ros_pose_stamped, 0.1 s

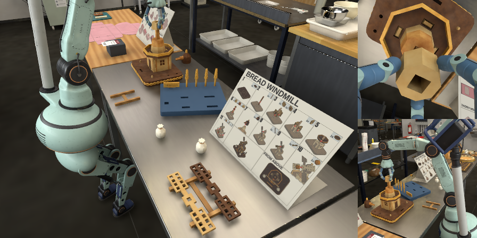R 451 -37 282, -2 1 -100, 36 93 1, 50, tips 0 -31 147, 30 17 146, -30 17 146. Base. Camera -431 -1072 690, 56 55 -61, 70 -71 0
pose: {position: {x: 0.4515, y: -0.0368, z: 0.2825}, orientation: {x: -0.181, y: -0.983, z: -0.005, w: 0.012}}
gripper: {position: 0.0504}
thumb: {thumb_x: 0.0000, thumb_y: -0.0307, thumb_z: 0.1468}
index: {index_x: 0.0300, index_y: 0.0175, index_z: 0.1463}
middle: {middle_x: -0.0296, middle_y: 0.0170, middle_z: 0.1465}
base: {forward: 0.0000, left: 0.0000, turn_left: 0.000}

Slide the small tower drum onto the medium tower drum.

pose: {position: {x: 0.4515, y: -0.0368, z: 0.2815}, orientation: {x: -0.181, y: -0.983, z: -0.005, w: 0.011}}
gripper: {position: 0.0354}
thumb: {thumb_x: 0.0000, thumb_y: -0.0256, thumb_z: 0.1454}
index: {index_x: 0.0250, index_y: 0.0143, index_z: 0.1448}
middle: {middle_x: -0.0245, middle_y: 0.0133, middle_z: 0.1447}
base: {forward: -0.0001, left: 0.0000, turn_left: 0.000}
